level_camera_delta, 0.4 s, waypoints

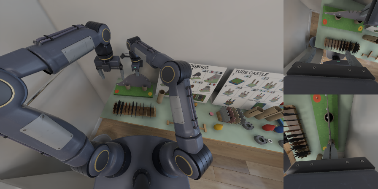R -32 493 537, 4 100 0, 9 0 100, 2. L -163 379 391, 0 100 0, 100 0 -1, 100. Base. Head 0 54. Camera 683, 0 82 58, 100 0 0

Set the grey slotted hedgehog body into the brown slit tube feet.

R499501499500500500514 L500500500 B500500500 E500500
